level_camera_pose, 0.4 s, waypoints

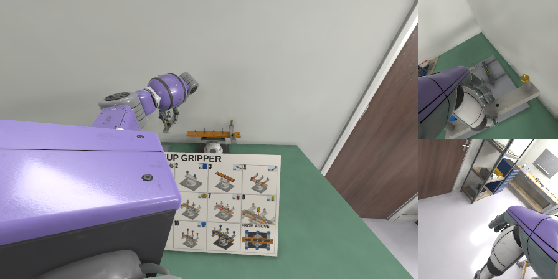R 460 40 -347, 0 100 0, 96 0 29, 96, tips 15 -12 123, 21 106 124, 4 106 125, -13 107 122. L -196 294 659, -2 99 15, 100 2 -3, 21, tips 15 -30 124, 24 -65 125, 6 -65 125, -10 -43 56. Base. Head 63 32. Camera 516, 0 52 85, 100 0 0
R615510163500600500596500529096t500500500i500500500m500500500r500500500 L451574415498599515600502497021t500500500i500500500m500500500r500500500 B500500500 E500500

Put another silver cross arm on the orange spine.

L474571422498599515600502497006t502479493i498510497m499511496 E499500
